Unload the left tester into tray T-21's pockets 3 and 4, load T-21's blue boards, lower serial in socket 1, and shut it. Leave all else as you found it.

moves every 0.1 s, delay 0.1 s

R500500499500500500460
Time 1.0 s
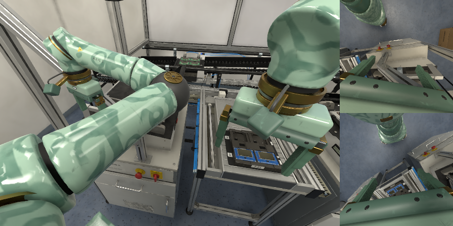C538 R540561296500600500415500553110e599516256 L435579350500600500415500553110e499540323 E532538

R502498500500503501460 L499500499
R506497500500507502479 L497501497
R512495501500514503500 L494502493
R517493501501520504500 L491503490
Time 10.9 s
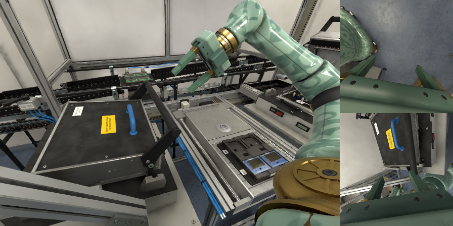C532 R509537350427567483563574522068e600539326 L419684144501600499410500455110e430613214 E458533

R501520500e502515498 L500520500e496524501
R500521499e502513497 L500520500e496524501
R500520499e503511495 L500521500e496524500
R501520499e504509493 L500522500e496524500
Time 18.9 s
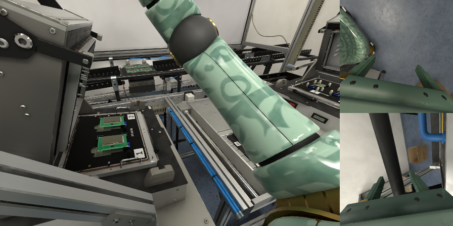C532 R421480312417552481550585517068e511508328 L425681138501600500411500455110e432614208 E458533

R516487501
R524483503
R534482509500501500500
R543485514499503498500
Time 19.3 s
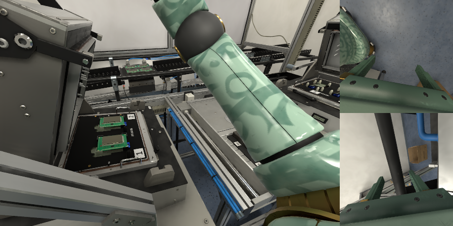C532 R429475313417552480549586517068e517505330 L425681138501600500411500455110e432614209 E458533

R547497519497506496500
R544514522495508494500
R540529525493510492500
R536537526493512491484
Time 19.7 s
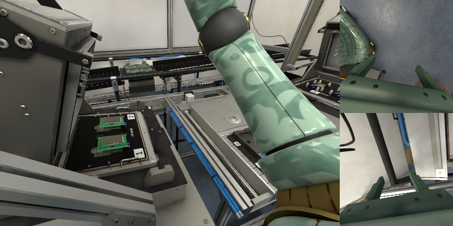C532 R446475320418554484553584510068e528506335 L425681138501600500411500455110e432614209 E458533

R534541525493512491500
R531542524493512491500
R529544524492512490500
R528545524492513490500
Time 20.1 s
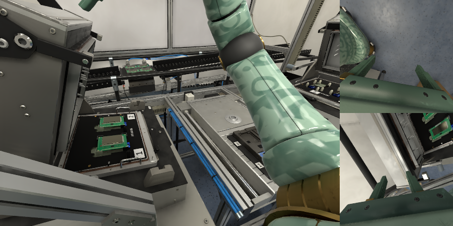C532 R460491331422562492563577491052e542516342 L425681138501600500411500455110e432614208 E458533

R527544522492514490500e526525506
R525544520492514489500e524523504
R521544518492514489500e523520502
R519544517491514489500e522515500
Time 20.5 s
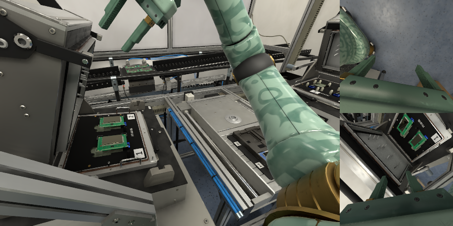C532 R473513341432574499569564466052e556529344 L425681138501600500411500455110e432614208 E458533

R516542515491514490500e517516500
R514541513492514490500e515513499
R510539511492514490500e511510499
R508538509492514490500e505511500
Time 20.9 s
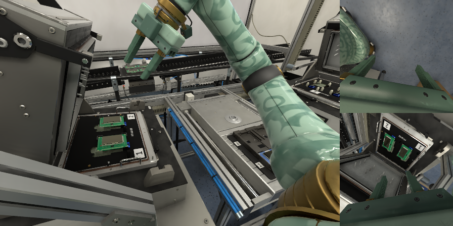C532 R479531347444582502568548445052e563535344 L425681138501600500411500455110e432614208 E458533

R507538508492514490500e501512501
R506538508492514490500e503509500
R506537508492514490500e501508500
R506536507492514490500
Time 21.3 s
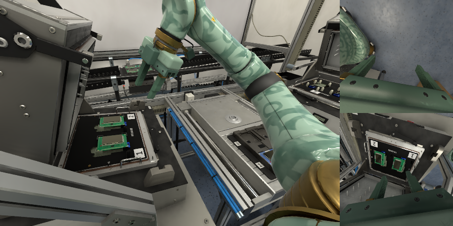C532 R482547351456590502560531426052e565539344 L425681138501600500411500455110e432614208 E458533

R504537506491514490500
R502537506491514490500
R497537504492514490500
R490537501492514490500
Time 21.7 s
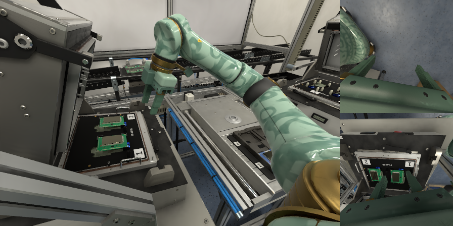C532 R483561353468595498549515414052e563543344 L425681138501600500411500455110e432614208 E458533

R477532495493511492500
R463522489496508495500
R453513484498504497500
R450507481
